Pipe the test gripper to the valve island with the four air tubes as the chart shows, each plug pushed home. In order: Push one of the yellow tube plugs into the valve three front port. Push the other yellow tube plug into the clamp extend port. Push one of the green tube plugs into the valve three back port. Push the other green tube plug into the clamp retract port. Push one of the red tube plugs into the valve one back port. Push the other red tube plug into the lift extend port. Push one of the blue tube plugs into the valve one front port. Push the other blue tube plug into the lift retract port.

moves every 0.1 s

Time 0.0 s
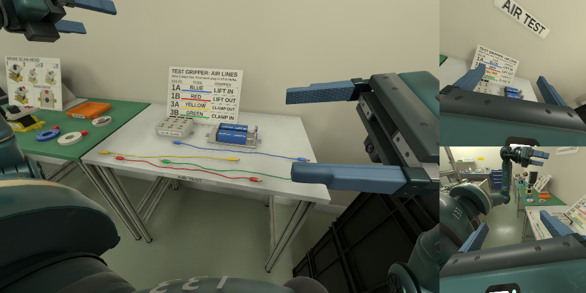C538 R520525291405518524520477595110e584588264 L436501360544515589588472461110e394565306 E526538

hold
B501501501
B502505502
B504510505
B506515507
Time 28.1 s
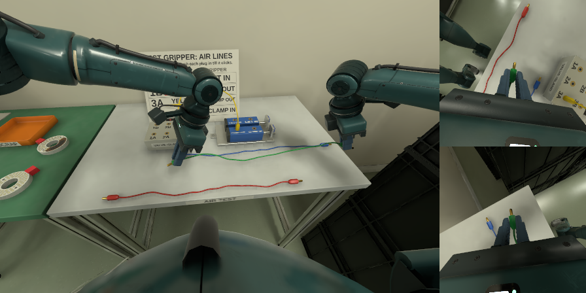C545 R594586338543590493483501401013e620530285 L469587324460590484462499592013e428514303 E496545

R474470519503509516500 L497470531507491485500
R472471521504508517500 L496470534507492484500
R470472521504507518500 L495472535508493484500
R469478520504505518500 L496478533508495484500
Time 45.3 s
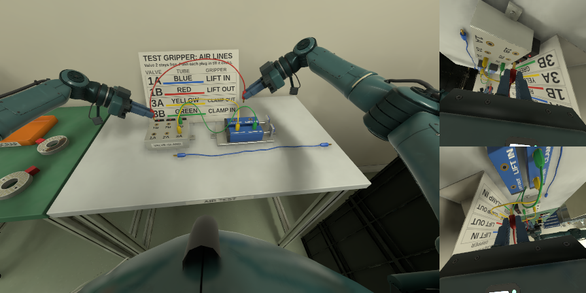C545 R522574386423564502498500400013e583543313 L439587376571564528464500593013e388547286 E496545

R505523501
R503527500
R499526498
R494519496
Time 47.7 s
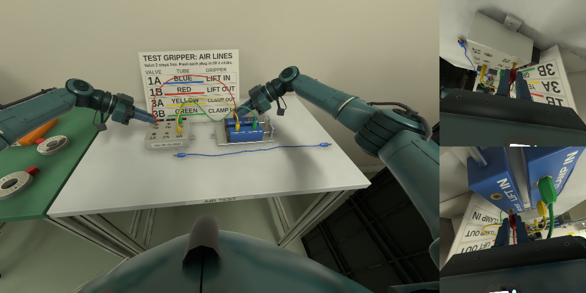C545 R515592383423564502498500400013e584554311 L439593375571564528464500593013e388550286 E496545

hold
hold
hold
R500505500 L499505499
R501510500 L499509499
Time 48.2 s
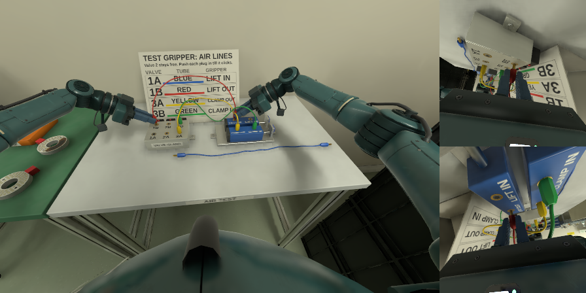C545 R515592383423564502498500400013e583554312 L439593375572564528464499593013e388550286 E496545

R501513500 L499513499
R502514499e500502500 L498516498
R502516499 L498516498
R502518499 L498518498
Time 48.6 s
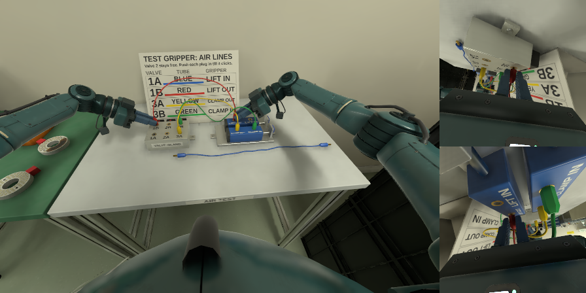C545 R515594383422562503497502400013e583555312 L439596376573562530463498593013e389553286 E496545

R502518499
R502515499 L498514498
hold
hold
R501508499 L499508499
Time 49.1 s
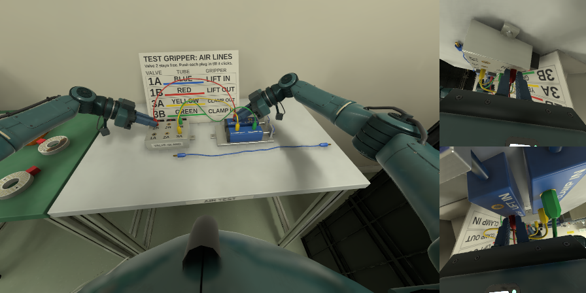C545 R515595383421562503497502400013e583556312 L439596376573562530463498593013e389553286 E496545

R500502500498500496516 L499502499497501503516
R500501500 L499501499e500493502
hold
hold
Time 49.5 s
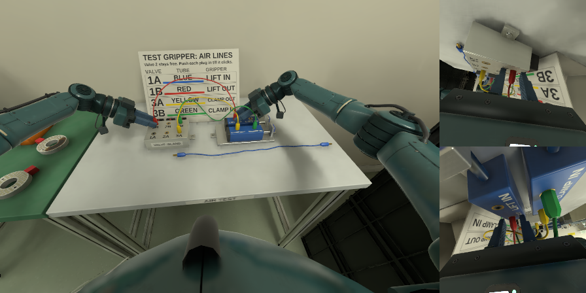C545 R515595382423564502497500400029e583554311 L439596375571564528464500593029e389551286 E496545

R500498500
R502497500 L499497500500500500500
R506494500 L496494498
R510489500 L491488496
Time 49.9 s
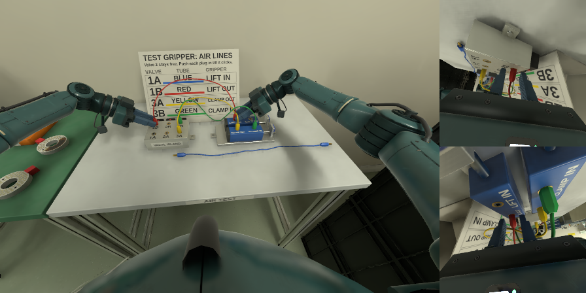C545 R516594382424565502497500400029e584554311 L438595375571564528464500593029e388550285 E496545

R514484499 L487484495
R519480499500499498500 L489480494499500503500
R523479499500499495500 L496479493498501505500
R525478497500499490500e510478498 L506478494497503509500
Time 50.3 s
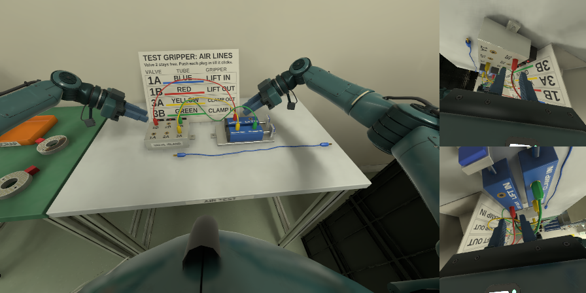C545 R524586382426567501498500400029e588549310 L434587372569567527464500593029e385546283 E496545

R527479496500499486500e509474498 L514479495496504512500
R528479495500499484500e506473499 L522478496495504515500e506485507
R529481495499499483500e503474498 L525480496494504517500e519472517
R529483495499499482500 L525482496494504518500e524465520
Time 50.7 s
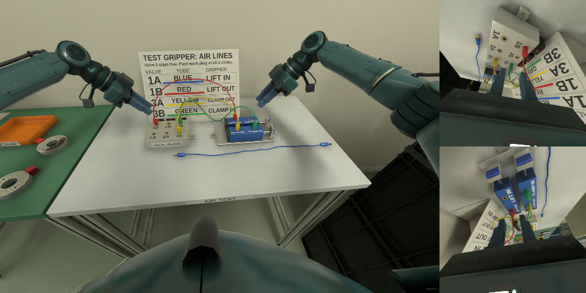C545 R536577380443582500500500400029e592538309 L442578370554582518470499595029e391536288 E496545

R530487494500499482500 L522484495495504517500
R530493492500498481500 L520493492495504517500
R531499492500498481500 L516499490496504518500
R532505491500499482500 L513505489496504518500
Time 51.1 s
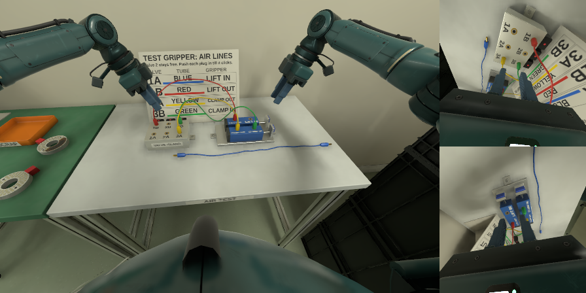C545 R549573377468595500502500400029e593531308 L450573367531595509475499597029e400526294 E496545

R533507489501499482500 L511508488497505518500
R533508489501498482500 L510509487497505518500
R532508489501498482500e510492492 L510509487497504517500e521487509
R533509489500499482500e510492492 L511509487497504517500
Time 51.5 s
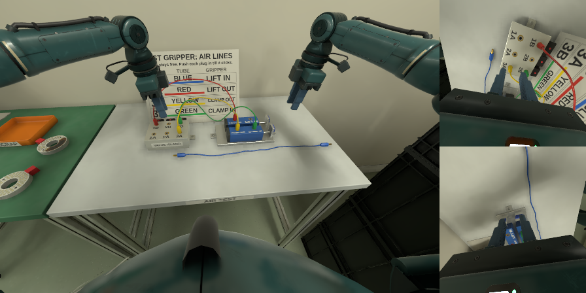C545 R563577373494600501504501400029e599528304 L455577362505600504482497598029e409521298 E496545

R534508489500499482500 L510509487497504518500
R533507490501499482500 L510509488497504518500
R532507490501499482500 L510508488497505518500
R532508489500499482500 L510508488497505518500
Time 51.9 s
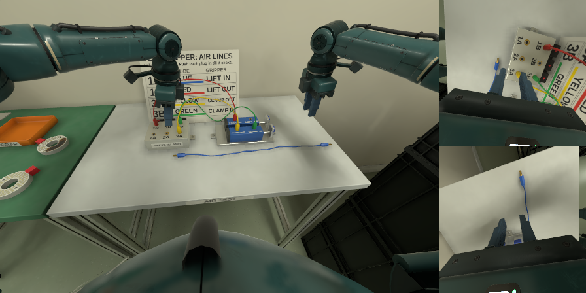C545 R578580368521598502506501400029e603527301 L459580357479598500490498599029e420518302 E496545

R532509489500498482500 L509509488497504517500
R529514490501498483500 L508514487498504517500
R525519490501499484500e506501495 L507519487498505516500
R520526490501499485500 L506526487499506515500
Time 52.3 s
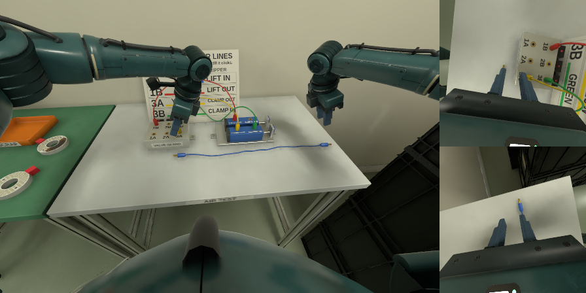C545 R590586363545589504509500400029e606528299 L463586351454589499497499600029e431519305 E496545

R517529490501499486500 L505530487500505514500e523510505
R515530491501499488500 L504529487500505512500
R513526493501498490500 L503524489500504510500
R509519494501499493500 L502518493500503507500
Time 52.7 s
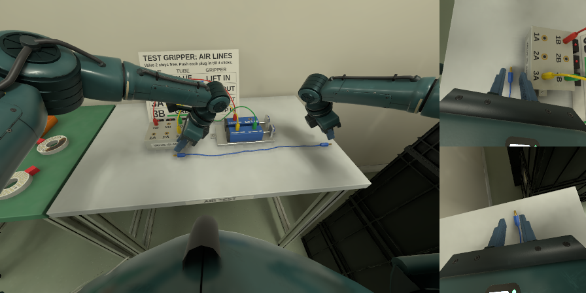C545 R597598360560579507511500401029e607532299 L465597346439579503504499600029e440524307 E496545

R505512496500500495500 L502511496500502504500
R502505498500500498500 L501505498
L500501499
hold
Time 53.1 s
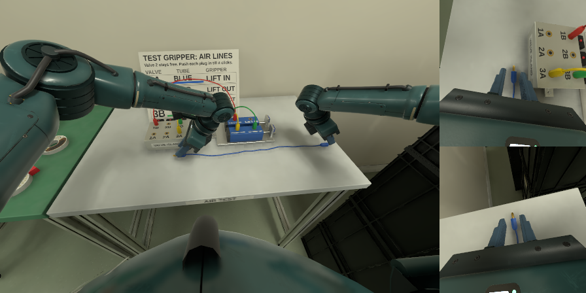C545 R599601358564577507511500401029e607533299 L465601345436577504506500600029e442526308 E496545

hold
R500502501 L499502502
R500504501 L499505504500499500500
R500508500 L499510505500498501500
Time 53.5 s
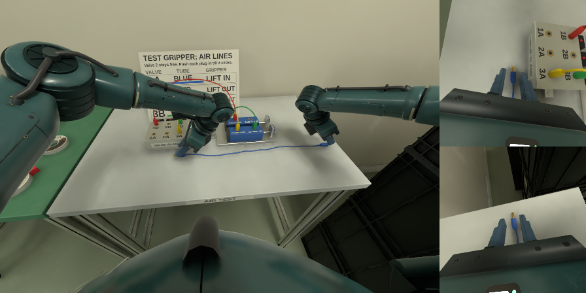C545 R599602359564577507511500401029e607534299 L465601346436577504506500600029e442527308 E496545

R500512500 L499512504
R500514500 L499513502500499500500
R500512500 L500511501
R500508500 L500508500
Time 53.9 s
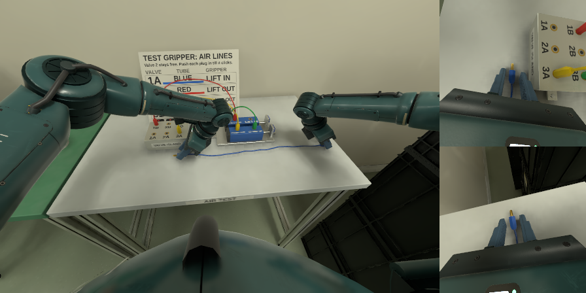C545 R599607359564577507511500401029e606536300 L465607347436576503504500600029e444531308 E496545

R500505500 L500505500
R500503500 L500503500
hold
R500501501500501500500
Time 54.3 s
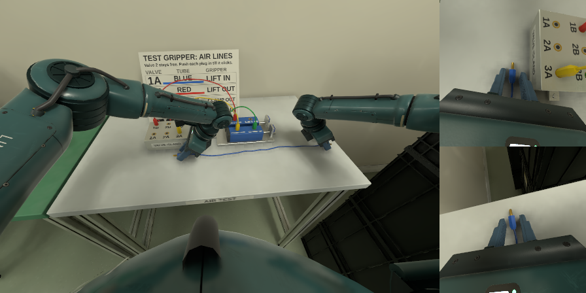C545 R599609359564577507511500401029e606537300 L465608347436576503504500600029e444532308 E496545

R500501501500501500470 L500501500500500500470
hold
hold
hold
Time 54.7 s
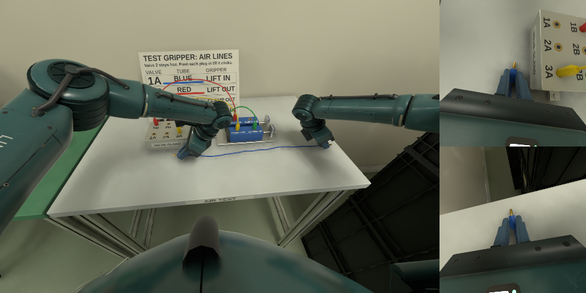C545 R599609359564577506510500401014e606537301 L465608347435576503504500600014e444532309 E496545

hold
R500501500
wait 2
R499498500500501501500 L500497501500499499500
R498493501500502502500 L500494501500496498500
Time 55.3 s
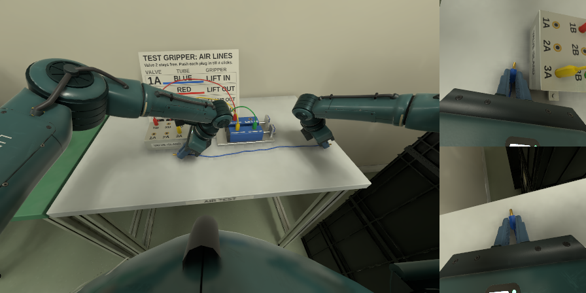C545 R598608359563577506510500400013e606537300 L465607347436577502502500600013e444532308 E496545

R497486501500505503500 L499487501500493496500
R495480500500508505500 L498481501500490495500e492488498
R493476501500509506500 L497476501501487494500e491485498
R493473501500510507500 L497474501501486493500
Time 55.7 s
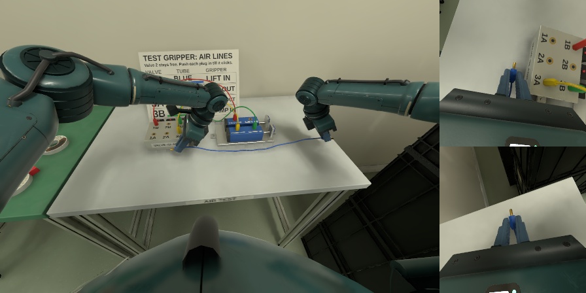C545 R596599359557582499498500400013e606534300 L464599347443582493486499599013e440527308 E496545

R490472503500511509500 L497473502501486492500
R487471505501511510500 L495473503502486490500
R483472508502509511500e494489503 L494472505504487489500
R480472510503508513500e493488504 L493472506505489487500
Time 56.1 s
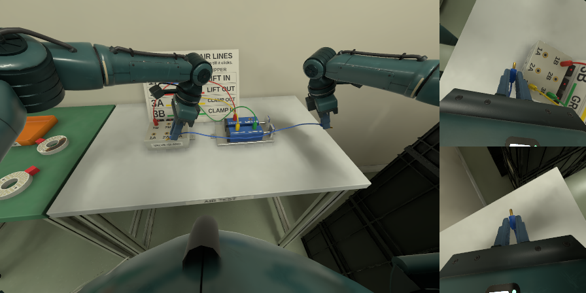C545 R590587362543590493483501401013e604529301 L462587349459590487466498594013e432522306 E496545

R477472512503508515500e493490503 L492472507505490486500
R475472514504508516500e492491504 L491472508506490486500
R474475514504507516500 L491474508506491486500
R474477514504505515500 L491477508506492485500
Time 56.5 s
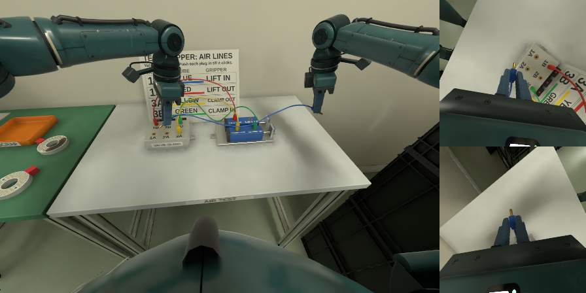C545 R579575368520598494472500404013e600526303 L458575352481598491453499588013e420517302 E496545

R472482514504503516500 L490482507507494484500
R470489513504501517500 L489487507508498484500e468498485
R469495512504499518500 L489493507508500484500
R467497512505498518500 L488497507508502484500
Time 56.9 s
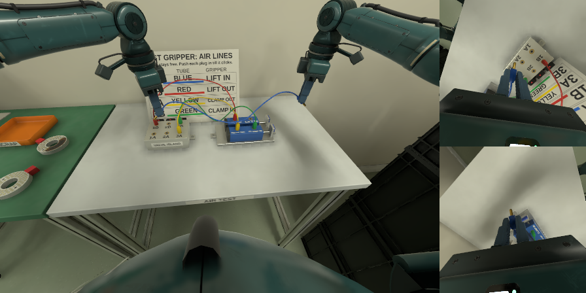C545 R566570373495600500471499404013e598526305 L453570355505600502451501587013e406516295 E496545

R466499512506498518500 L488499507509503484500
R466499511506497518500 L488498506509503484500
R467499511505497518500e498507503 L488498506509503483500
R467498511505497518500 L488498506508503483500
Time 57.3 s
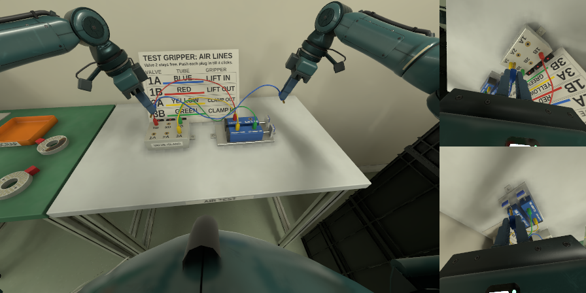C545 R551570378468595507475499403013e597530306 L448570358530594514455501589013e392523288 E496545

R468500511505497517500 L488500506508503484500
R471503510505497517500 L489503505508503484500
R475509508504497517500 L490509505508502485500
R478515507504497516500 L491515504507502485500
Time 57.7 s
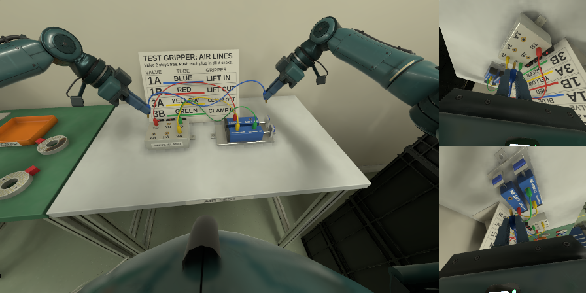C545 R539573382445583511480499402013e596536307 L444573360551583523459500591013e383531280 E496545

R482521506504498515500 L493521503506502486500e488520487
R485525504503498515500 L493524503506502487500
R488525503502497513500e499521499 L494524503506502488500
R490520503502498511500 L495521502505502490500
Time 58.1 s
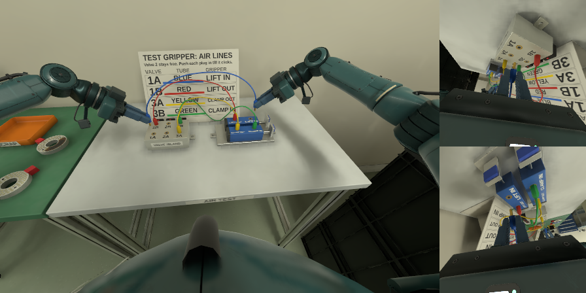C545 R532582384429569512484500401013e596546306 L441583361567569527462500593013e379540275 E496545

R493514502502499508500 L497515501503502493500
R496510501501499505500 L498510501502501495500
L499504500
hold
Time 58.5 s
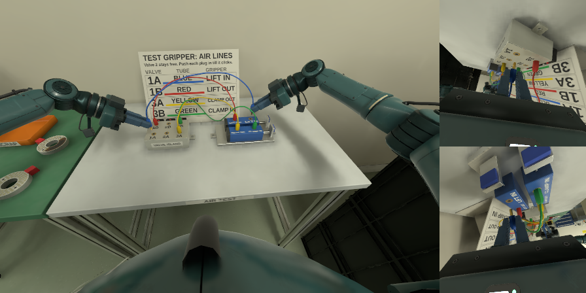C545 R531586384424564512485500401013e595551306 L440587361572564528464500593013e378545274 E496545

hold
hold
hold
R500500500
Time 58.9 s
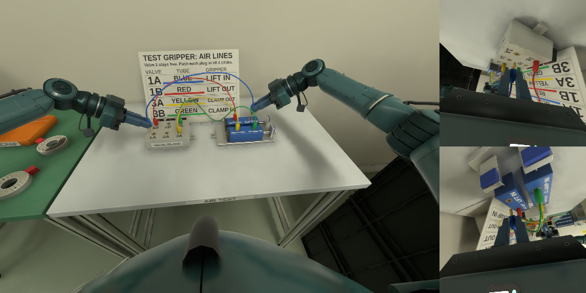C545 R531586384425565512485500401013e595551306 L440586361571564528464500593013e378545274 E496545

L501500500
hold
hold
hold
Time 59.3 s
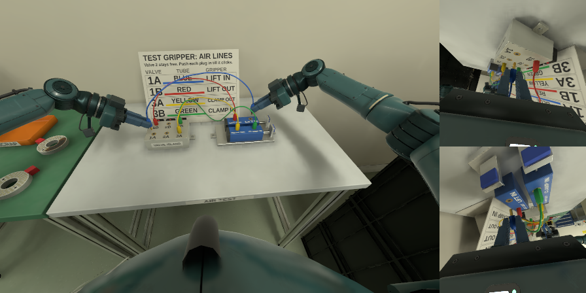C545 R531586384425565512485500401013e595551306 L440586361571564528464500593013e378545274 E496545

hold
hold
hold
hold
R500501500 L500501500
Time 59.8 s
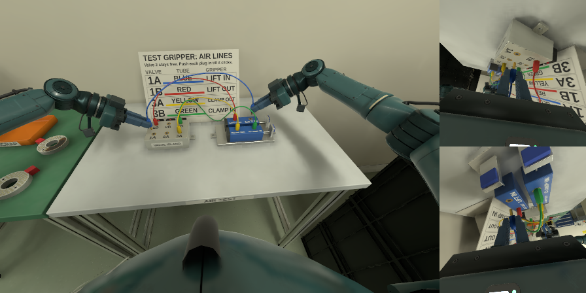C545 R531586384425565512485500401013e595551306 L440586361571564528464500593013e378545274 E496545

R500506500 L500506500
R499511500 L501511501
R499511500 L500511501
R500509500 L500508501
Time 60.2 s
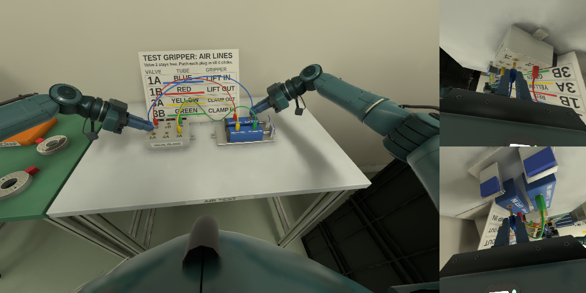C545 R530590384425565512485500401013e595552306 L441590361571564528464500593013e379547274 E496545

R501506500 L500506500
R500505500 L500505500
R500504500 L500504500
R500504500 L500503500
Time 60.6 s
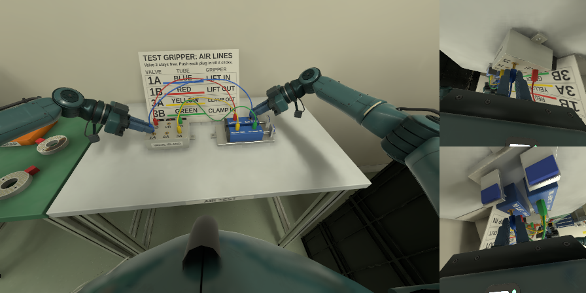C545 R530592384424565512485500401013e595554306 L441592361571564528464500593013e379548274 E496545

L500502500
L500502499
R500501500500500500500
hold
R500502500 L500502499
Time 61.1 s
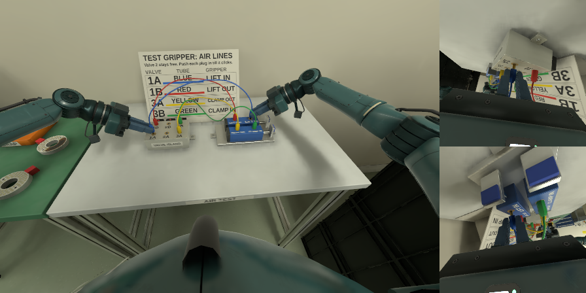C545 R530592384424564512485500401013e595554306 L441593361572564528464499593013e379548274 E496545

R500505500 L500505499
R501509500 L500509499
R501513499 L500513499
R502515499 L500515498
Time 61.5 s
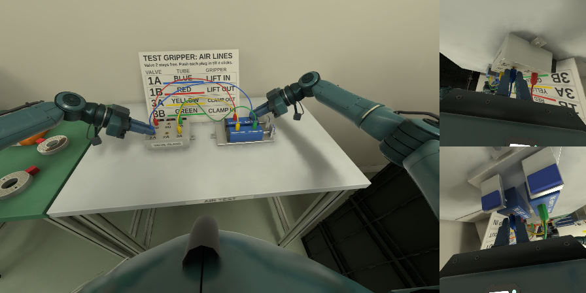C545 R531594385423563513484501401013e595555306 L441595362572563529464499593013e379549275 E496545

R502516499 L499516498
R502518499 L499518497
R502518499 L499518497
hold
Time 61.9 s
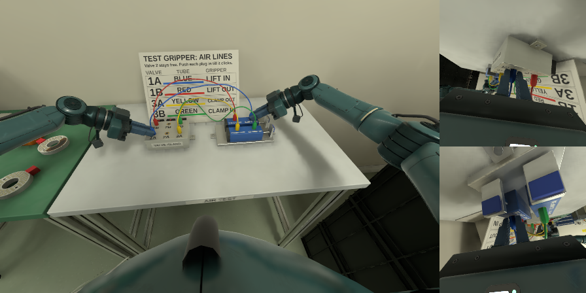C545 R531595385423562513484501401013e594557306 L441596362573562530463498593013e379551274 E496545

hold
hold
R501508499 L500508498
R501502499498499497516 L500503499497501503516
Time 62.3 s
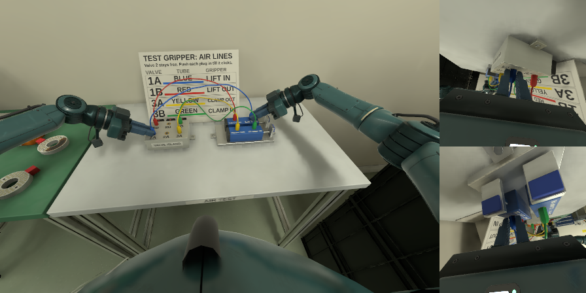C545 R531595384423563513484501401013e594556306 L441596362572563529463499593013e379550274 E496545

R501501499 L500502498
R500500500499500498500 L500501498
hold
hold
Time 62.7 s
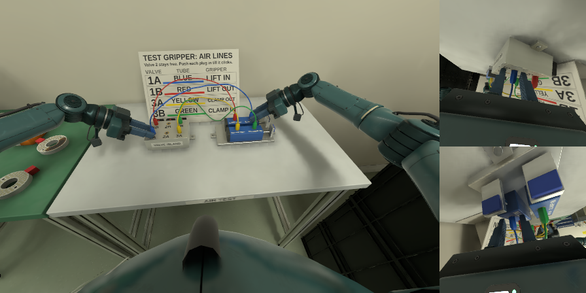C545 R531595384424564512485500401029e594556306 L441596361571564528464500593029e379550274 E496545

R502498500 L498498500e500496501
R505495499 L496495499e498493498
R509490498 L492490497
R512486498 L489486496
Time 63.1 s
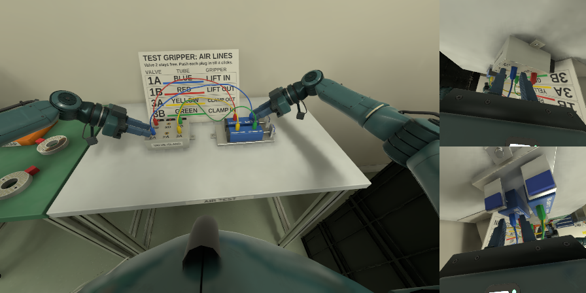C545 R534592383425565512485500401029e596555305 L438593360571564528464500593029e378548273 E496545

R514480498e510488496 L486481495
R516476497 L485476494
R516470497 L486470493
R514466498 L487466494
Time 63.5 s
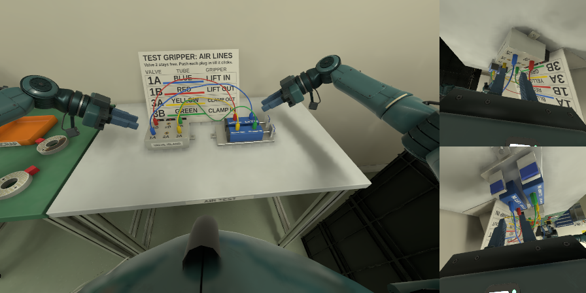C545 R540580383424564512485500401029e600549304 L432581357571564528464500593029e375544269 E496545

R511466498 L489466496
R509469499 L491469497
R507477499 L494477497e498490498
R504485499 L497485498e499493499
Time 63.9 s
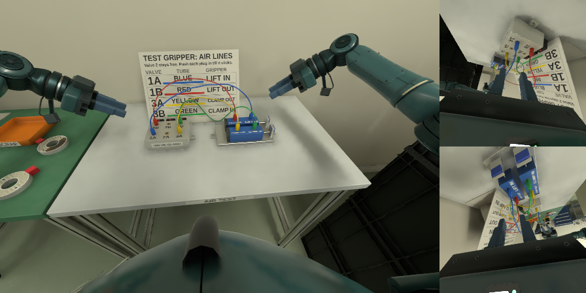C545 R544569382425565512485500401029e602544303 L428570356571564528464500593029e374540267 E496545

R502493500 L499493500e500497500
Le500500500
L500500500
hold
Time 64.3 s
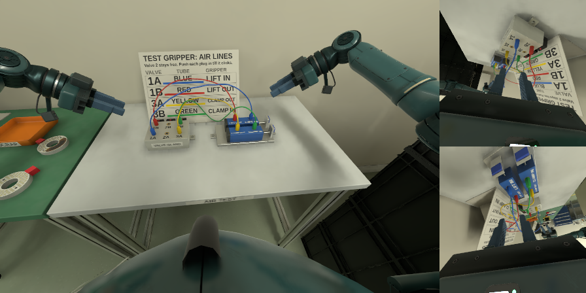C545 R544568382425565512485500401029e602544303 L428569356571564528464500593029e374539267 E496545

hold
hold
hold
hold
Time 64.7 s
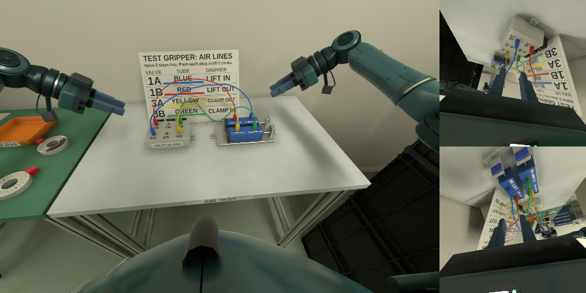C545 R544568382425565512485500401029e602544303 L428569356571564528464500593029e374539267 E496545

hold
